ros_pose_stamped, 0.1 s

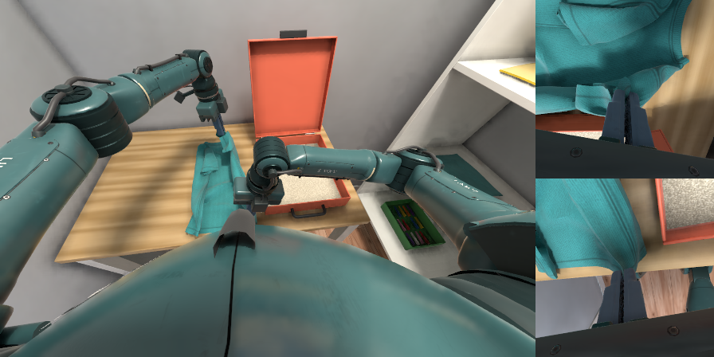R 331 6 90, 0 24 -97, 0 -97 -24, 2. L 631 86 135, -2 -8 -100, 96 -27 0, 4. Base. Camera 103 -10 532, 60 -8 -80, -13 -99 0
right_pose: {position: {x: 0.3306, y: 0.0063, z: 0.0895}, orientation: {x: -0.992, y: 0.001, z: 0.000, w: 0.123}}
right_gripper: {position: 0.0019}
left_pose: {position: {x: 0.6305, y: 0.0863, z: 0.1346}, orientation: {x: 0.795, y: 0.606, z: -0.033, w: 0.028}}
left_gripper: {position: 0.0036}
base: {forward: 0.0000, left: 0.0000, turn_left: 0.000}

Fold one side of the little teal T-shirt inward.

right_pose: {position: {x: 0.3292, y: 0.0083, z: 0.1045}, orientation: {x: -0.991, y: -0.006, z: -0.005, w: 0.131}}
right_gripper: {position: 0.0047}
left_pose: {position: {x: 0.6322, y: 0.0881, z: 0.1516}, orientation: {x: 0.812, y: 0.583, z: -0.017, w: 0.013}}
left_gripper: {position: 0.0000}
